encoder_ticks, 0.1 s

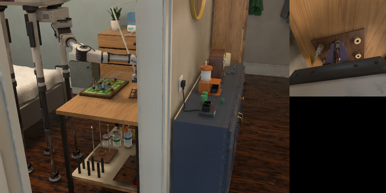R joints 44 80 -94 71 82 -83 -76, 851 -87 17, 0 0 -100, -97 -24 0, 11. Torso joints 675. Base. Camera 1566 -1974 820, -32 87 -38, 94 34 -1
2550,2957,979,2854,2978,1103,1178,11,675,0,0,2048

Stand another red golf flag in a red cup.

2551,2960,982,2857,2980,1099,1180,8,675,0,0,2048
